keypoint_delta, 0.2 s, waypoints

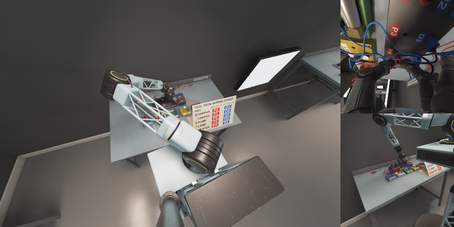R 50 929 773, 44 87 24, -48 0 88, 10, tips 0 -18 175, 30 114 166, 0 16 177, -30 112 167. Camera 1886, 0 85 53, 100 0 0

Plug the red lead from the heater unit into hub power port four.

R500498500509500482490500518t500490501i500511491m500512501r500513490
